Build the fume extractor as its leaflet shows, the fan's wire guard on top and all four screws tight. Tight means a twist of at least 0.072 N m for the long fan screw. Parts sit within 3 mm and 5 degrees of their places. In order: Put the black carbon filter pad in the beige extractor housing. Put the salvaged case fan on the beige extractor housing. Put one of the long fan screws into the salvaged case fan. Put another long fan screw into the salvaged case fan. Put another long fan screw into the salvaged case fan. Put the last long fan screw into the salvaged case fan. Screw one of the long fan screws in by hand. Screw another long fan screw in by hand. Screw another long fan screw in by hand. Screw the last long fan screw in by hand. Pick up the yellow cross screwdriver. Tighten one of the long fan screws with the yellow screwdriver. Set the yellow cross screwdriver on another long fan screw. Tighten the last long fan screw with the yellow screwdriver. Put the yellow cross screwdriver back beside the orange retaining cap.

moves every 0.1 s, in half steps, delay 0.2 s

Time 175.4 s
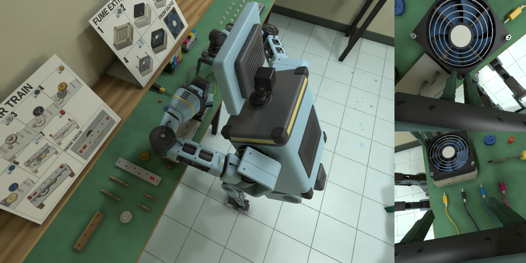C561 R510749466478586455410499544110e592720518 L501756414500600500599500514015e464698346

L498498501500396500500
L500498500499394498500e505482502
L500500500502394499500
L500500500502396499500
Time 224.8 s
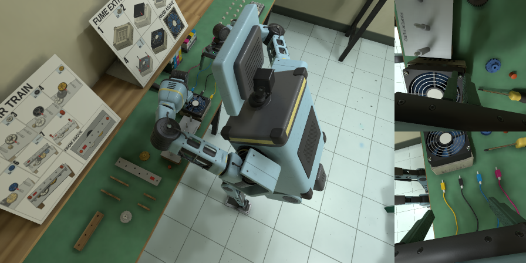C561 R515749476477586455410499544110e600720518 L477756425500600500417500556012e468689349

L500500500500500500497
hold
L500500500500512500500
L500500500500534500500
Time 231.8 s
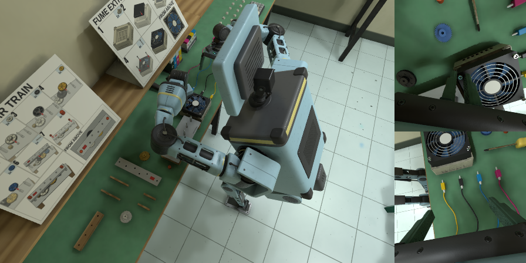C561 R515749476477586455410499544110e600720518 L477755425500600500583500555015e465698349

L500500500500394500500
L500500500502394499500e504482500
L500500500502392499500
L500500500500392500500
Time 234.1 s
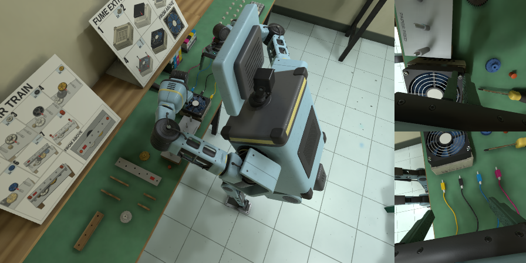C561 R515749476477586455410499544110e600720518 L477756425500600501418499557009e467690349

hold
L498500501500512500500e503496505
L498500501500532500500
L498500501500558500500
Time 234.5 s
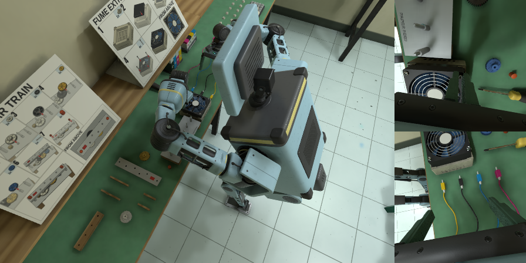C561 R515749476477586455410499544110e600720518 L477756425500600501418499557008e467690349

L500500500500586500500
L500500500500602500500e496514500
L500500500500606500500
L500500500501606502500
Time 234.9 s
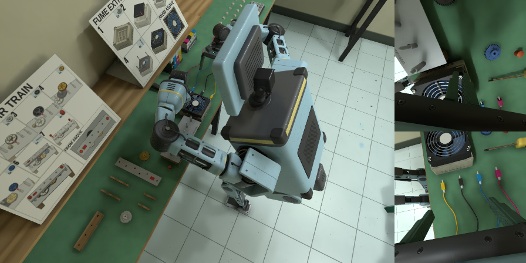C561 R515749476477586455410499544110e600720518 L477756425500600501456500590008e467692349

L498500501501606502500e496510497
L500500500498606501500
L500500500498606501500
L500500500500606500500
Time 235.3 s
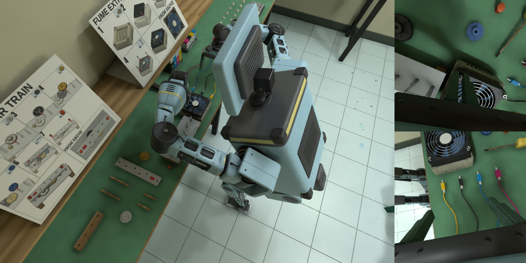C561 R515749476477586455410499544110e600720518 L477756425500600501532499595008e466695349

L500500500500606500500e497512499
L500500500500606500500
L500500500500608500500e498510501
L501500502500608500500
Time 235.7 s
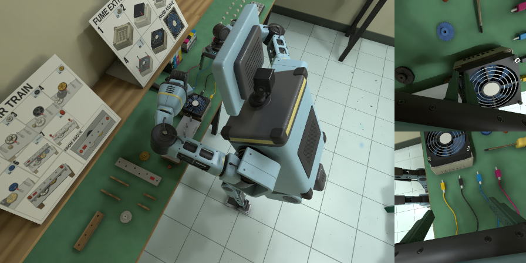C561 R515749476477586455410499544110e600720518 L477756425500600500590500545008e465698349

L501500502500606500500e498508501
L501500502500606500500
L503500501501606502500
L502500499500606500500e499508503
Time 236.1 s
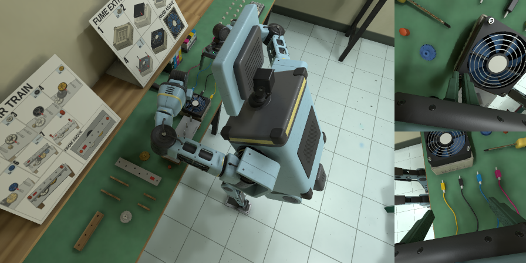C561 R515749476477586455410499544110e600720518 L477756425500600500597500477008e465700349

L503500501500606500500
L503500501500608500500
L502500499500608500500e499504498
L502500499500606500500
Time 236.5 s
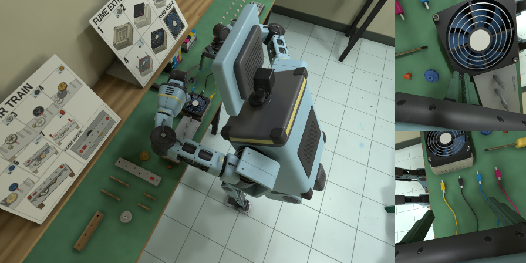C561 R515749476477586455410499544110e600720518 L477756425500600500544500410008e464703349

L502500499500606500500
L502500499500606500500
L503498501500606500500e499504498
L503498501500608500500
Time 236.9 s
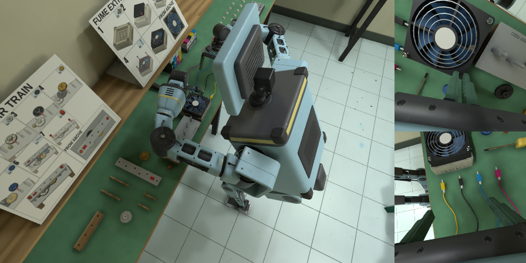C561 R515749476477586455410499544110e600719518 L477756425500600500467500405008e464704349

L500498500500608500500
L500498500500594500500e499504498
L500498500500574500500
L500498500500546500500
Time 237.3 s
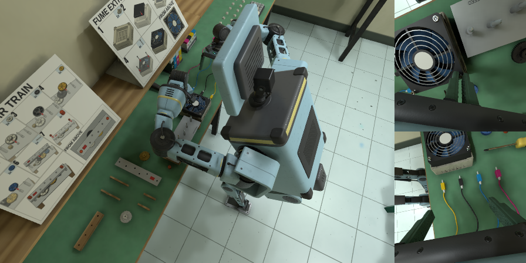C561 R515749476477586455410499544110e600720518 L477756425500600500414500448008e464706349

L500498500500520500500
hold
hold
hold
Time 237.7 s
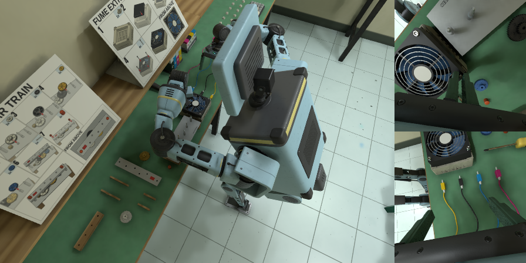C561 R515749476477586455410499544110e600720518 L477756425500600500401500483008e464707349

hold
hold
L500496500
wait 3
L500498500500500500507
hold
hold
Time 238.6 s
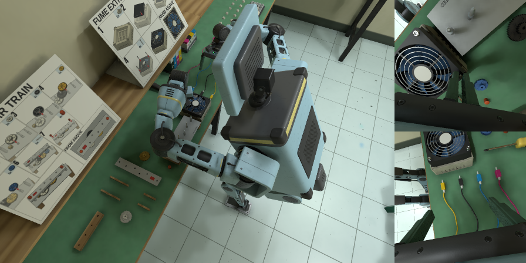C561 R515749476477586455410499544110e600720518 L477755425500600500401500483009e464707349

hold
L500500500500488500500
L500500500500468500500
L500500500500442500500e500492496
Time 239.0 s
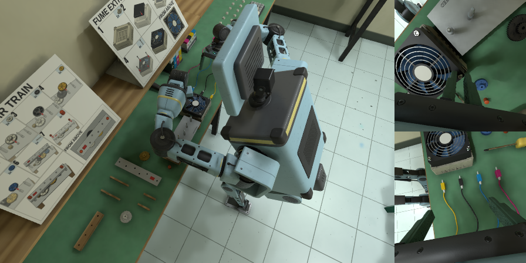C561 R515749476477586455410499544110e600720518 L477755425500600500401500483015e464706349

L500502500500416500500
L500500500500398500500
L500502500500394500500e501494502
L500500500500394500500
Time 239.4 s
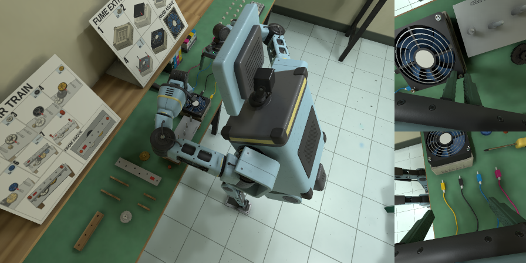C561 R515749476477586455410499544110e600720518 L477755425500600500422500438015e464705349

L502500499500394500500e501488497
L500498500500394500500
L500500500500394500500
L500502500502392499500e500490496
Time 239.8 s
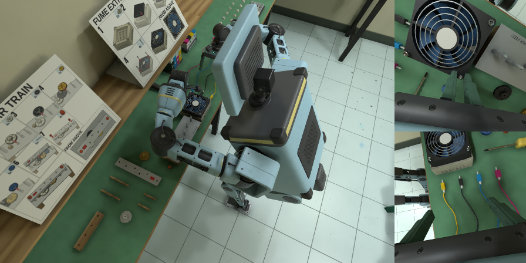C561 R515749476477586455410499544110e600720518 L477755425500600500480500402015e464704349

L500500500502394499500
L500498500500394500500
L500500500499394498500e501490502
L500500500500394500500
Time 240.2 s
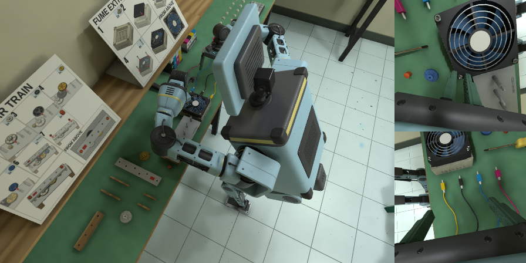C561 R515749476477586455410499544110e600720518 L477755425500600501563501422015e464702349

L500500500500394500500
L500500500500394500500e503490501
L500500500502392499500
L500500500502392499500e502488499
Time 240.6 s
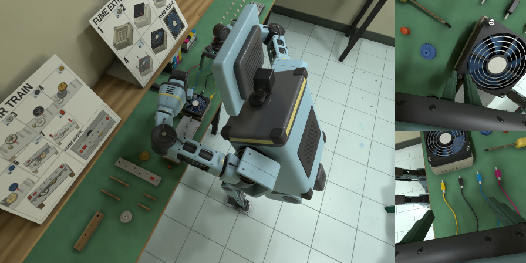C561 R515749476477586455410499544110e600720518 L477755425499600500598501480015e465700349

L500500500499394498500
L500500500499394498500e504484498
L500500500500394500500
L500498500500394500500
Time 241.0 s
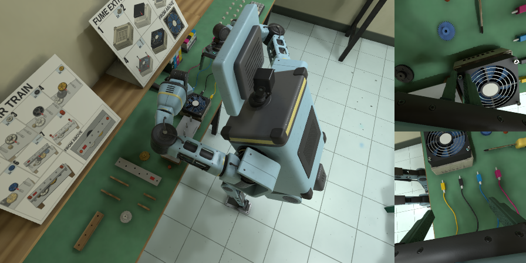C561 R515749476477586455410499544110e600720518 L477755425500600500577500563015e465698349

L500500500500394500500e504484498
L500500500500394500500
L501500502502394499500
L500502500502394499500e504484500
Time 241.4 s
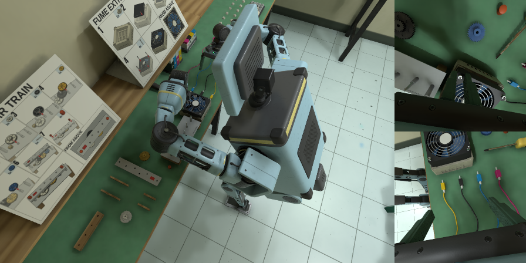C561 R515749476477586455410499544110e600720518 L477755425500600500510500600015e466695349

L499500498500394500500
L500498500500406500500
L500500500500426500500
L500500500500452500500e505486502
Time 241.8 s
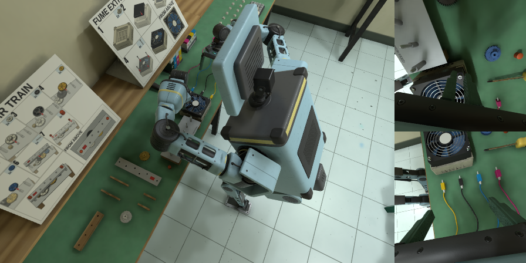C561 R515749476477586455410499544110e600720518 L477755425500600500437500578015e467691349

L500500500500478500500
hold
hold
hold
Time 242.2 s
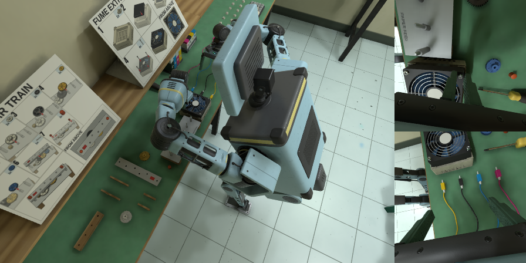C561 R515749476477586455410499544110e600720518 L477755425500600500417500556015e468689349

hold
hold
L500502500
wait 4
L500502500
hold
hold
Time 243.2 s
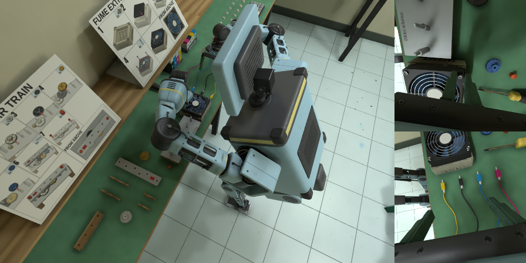C561 R515749476477586455410499544110e600720518 L477756425500600500417500556015e468689349

hold
L500500500500500500497
hold
hold
L500500500500500500497
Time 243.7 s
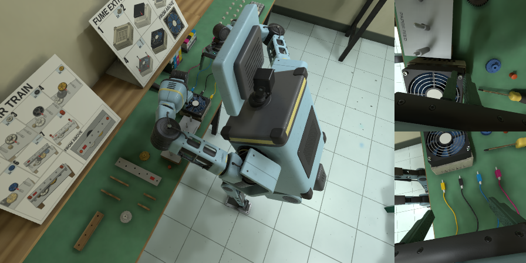C561 R515749476477586455410499544110e600720518 L477756425500600500417500556012e468689349

hold
L500500500500500500497
hold
hold
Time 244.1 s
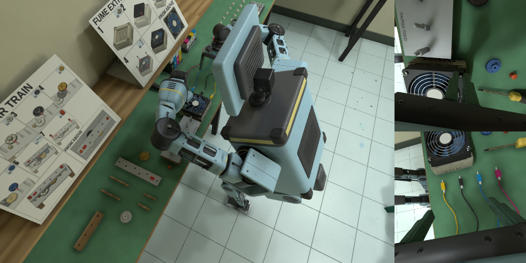C561 R515749476477586455410499544110e600720518 L477756425500600500417500556009e468689349

L500500500500512500500
L500500500500534500500
L500500500500560500500
L500500500500584500500
L500500500500600500500e496514500
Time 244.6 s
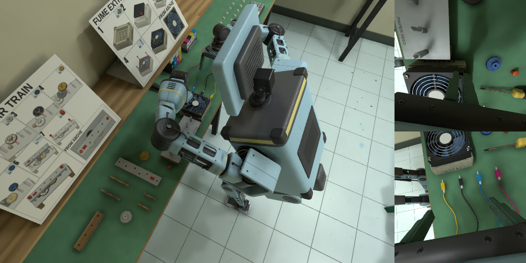C561 R515749476477586455410499544110e600720518 L477756425500600500424500565008e467690349

L500500500500606500500
L498500501500608500500
L498500501500606500500e496514502
L500500500500606500500
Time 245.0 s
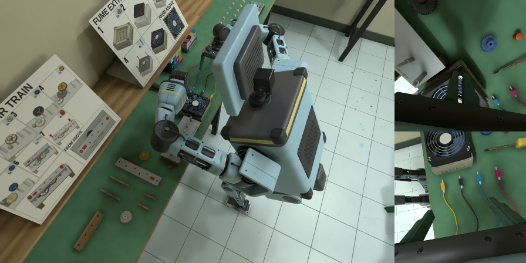C561 R515749476477586455410499544110e600720518 L477756425500600500483500599008e466694349

L500500500501606502500e497510499
L500500500500606500500
L500500500500606500500e498508501
L500500500500606500500
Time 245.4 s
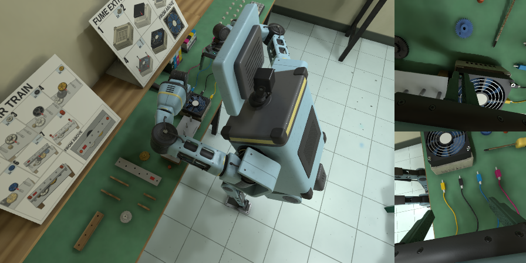C561 R515749476477586455410499544110e600720518 L477756425500600501558500581008e465697349

L500500500501608502500
L500500500500608500500
L500500500498606501500e497508504
L500500500498606501500
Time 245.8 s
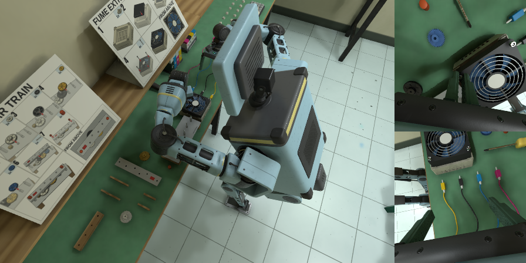C561 R515749476477586455410499544110e600720518 L477756425500600501597500526008e465699349

L500500500500606500500e499508503
L501500502500606500500
L503500501501606502500e499504498
L502500499500606500500
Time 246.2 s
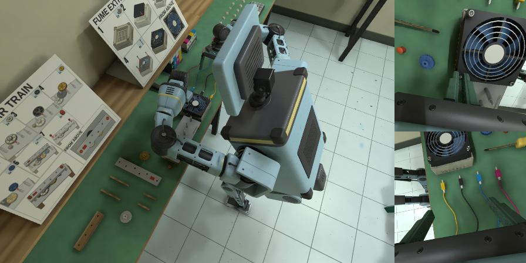C561 R515749476477586455410499544110e600720518 L477756425500600500586500450008e464702349

L502500499500608500500
L501500502500608500500e499510503
L501500502500606500500
L501500502500606500500e499506498
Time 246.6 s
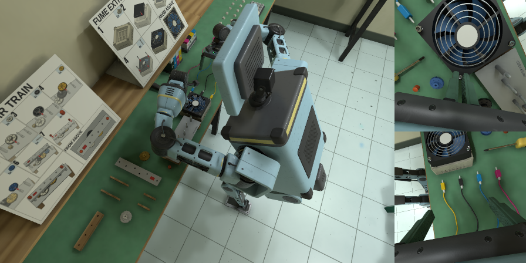C561 R515749476477586455410499544110e600720518 L477756425500600500516500401008e464704349

L501500502500606500500
L500500500500606500500
L502500499500606500500e499502498
L502500499500594500500
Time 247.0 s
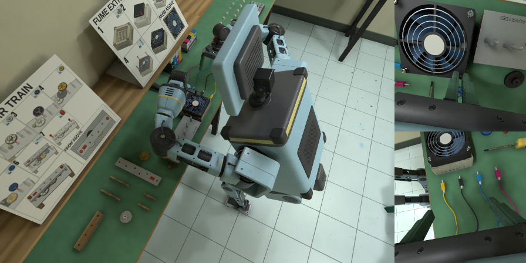C561 R515749476477586455410499544110e600720518 L477756425500600500441500419008e464705349

L502500499500574500500
L500500500500548500500
L500500500500522500500
hold
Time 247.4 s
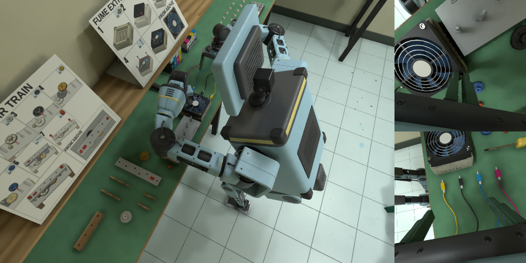C561 R515749476477586455410499544110e600720518 L477756425500600500403500474008e464706349

hold
L500500500500498500507
hold
hold
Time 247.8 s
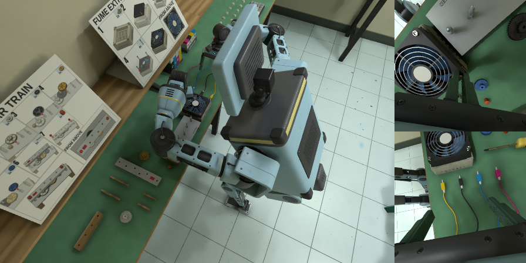C561 R515749476477586455410499544110e600720518 L477756425500600500401500484008e464707349

hold
L500500500500496500500
L500500500500478500500
L500500500500456500500
L500500500500428500500e501490497
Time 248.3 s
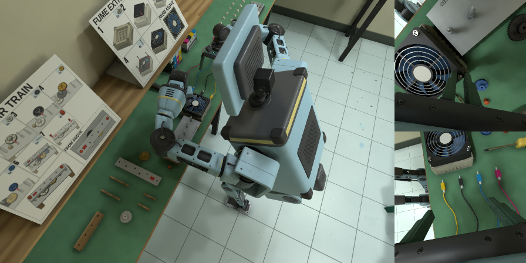C561 R515749476477586455410499544110e600720518 L477756425500600500402500482015e464707349

L500500500500406500500
L500500500500396500500
L502502499500394500500e500496500
L500500500502394499500
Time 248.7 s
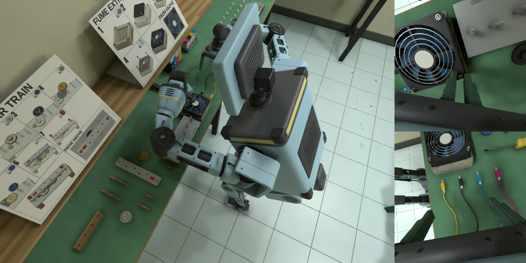C561 R515748476477586455410499544110e600719518 L477756425499600500422500437015e464705349

L500500500502394499500e500488496
L500500500500394500500
L500500500499392498500
L500502500499392498500e501492497
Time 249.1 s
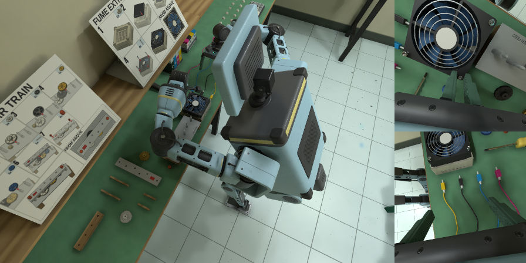C561 R515749476477586455410499544110e600720518 L477756425500600501489501401015e464704349

L500500500500394500500
L500500500500394500500
L500500500500394500500e500490500
L500500500500394500500
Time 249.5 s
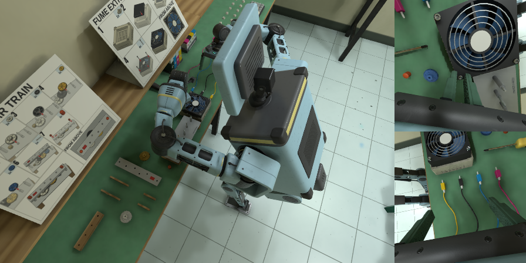C561 R515749476477586455410499544110e600719518 L477756425500600500563500422015e464702349

L500500500500394500500
L501500502502394499500e502490499
L500500500502394499500
L500500500500394500500e503484496
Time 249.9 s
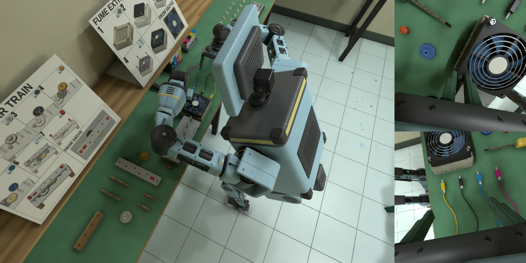C561 R515749476477586455410499544110e600720518 L477756425500600500599500490015e465701349

L500500500499392498500
L500500500500392500500
L500500500500394500500e504482498
L500500500502394499500
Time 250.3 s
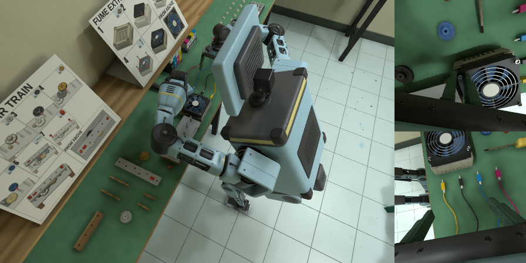C561 R515749476477586455410499544110e600720518 L477756425500600500577500563015e465698349

L500500500502394499500
L500502500500394500500e505484502
L500500500500394500500
L500500500500394500500
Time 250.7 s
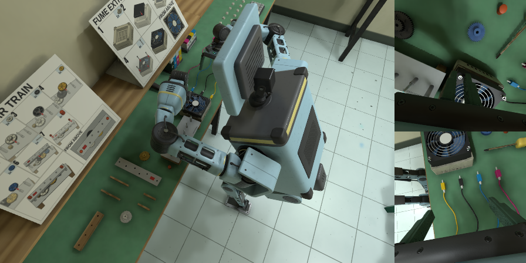C561 R515749476477586455410499544110e600720518 L477756425500600501510499600015e466695349

L500500500500396500500e505484502
L500500500500414500500
L500500500502438499500
L500500500502468499500
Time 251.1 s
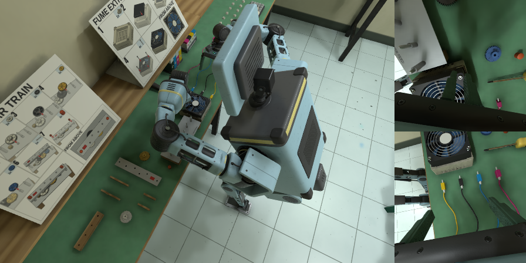C561 R515749476477586455410499544110e600720518 L477756425499600500437500578015e467691349

L500500500500490500500
L500500500
hold
L500500500500500500497
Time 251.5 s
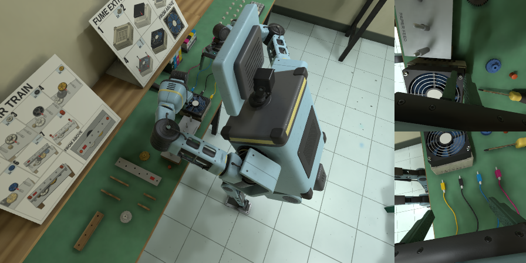C561 R515749476477586455410499544110e600720518 L477756425500600501417500556015e467690349

hold
L500500500500500500497
hold
L500500500500500500497
